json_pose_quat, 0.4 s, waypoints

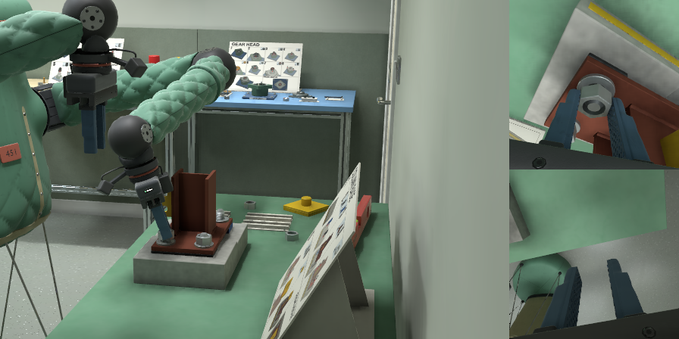R 658 -520 335, 0 0 -100, 14 -99 0, 28. L 669 -259 101, 29 13 -95, -44 90 -1, 30. Camera 1267 -1611 602, -28 93 -24, 96 29 2
{"right": {"position": [0.658, -0.520, 0.335], "rotation": [0.001, -0.997, -0.072, 0.001], "gripper": 0.028}, "left": {"position": [0.669, -0.259, 0.101], "rotation": [0.160, -0.225, 0.961, 0.032], "gripper": 0.030}}

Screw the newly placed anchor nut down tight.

{"left": {"position": [0.668, -0.259, 0.101], "rotation": [0.160, -0.206, 0.965, 0.029], "gripper": 0.026}}
